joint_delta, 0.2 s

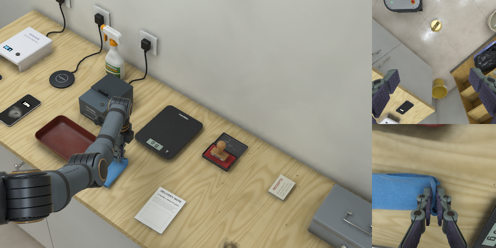R joints 40 23 39 19 -85 109, 553 -424 22, -6 4 -100, 79 -61 -7, 6. L joints -2 134 119 129 -69 22, 401 338 398, 0 0 -100, 0 100 0, 106. Torso joints 899. Camera -559 -385 1431, 65 -16 -74, -15 -99 7

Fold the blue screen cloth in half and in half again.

R465507573509478517498 L499503500502501499500
